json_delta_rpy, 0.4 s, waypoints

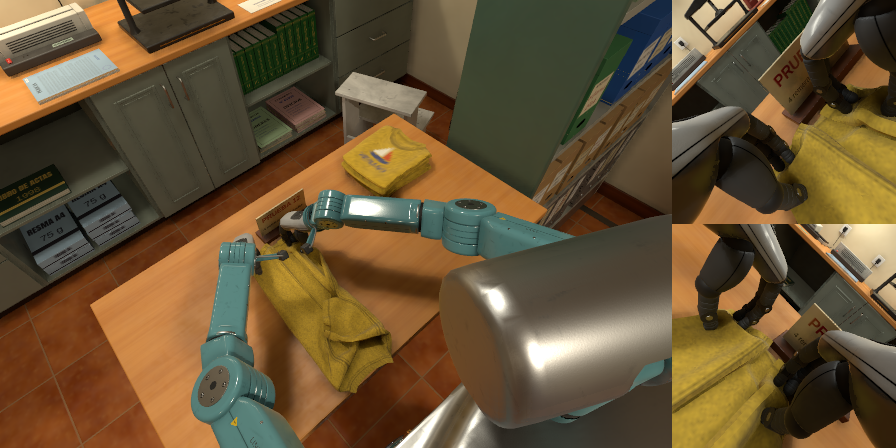R 671 -37 19, -1 7 -100, 97 24 1, 27, tips 15 26 124, 21 68 126, 4 68 125. L 689 73 18, -1 -7 -100, -97 24 -1, 27, tips 15 -26 125, 21 -67 126, 4 -68 125. Base. Camera 113 208 880, 50 -34 -80, -61 -79 -5

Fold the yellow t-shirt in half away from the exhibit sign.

{"right": {"position": {"x": -4.7, "y": -2.2, "z": -4.7}, "rotation": {"roll": -0.1, "pitch": 0.5, "yaw": -0.1}, "grip": 0.14, "thumb": {"thumb_x": 0.1, "thumb_y": 7.3, "thumb_z": 0.2}, "index": {"index_x": 0.0, "index_y": -8.3, "index_z": 0.1}, "middle": {"middle_x": 0.0, "middle_y": -7.2, "middle_z": 0.3}}, "left": {"position": {"x": -4.4, "y": 1.8, "z": -4.2}, "rotation": {"roll": 0.1, "pitch": 0.4, "yaw": 0.0}, "grip": 0.12, "thumb": {"thumb_x": 0.0, "thumb_y": -6.0, "thumb_z": -1.0}, "index": {"index_x": 0.0, "index_y": 8.7, "index_z": -1.0}, "middle": {"middle_x": 0.0, "middle_y": 7.2, "middle_z": -0.1}}}
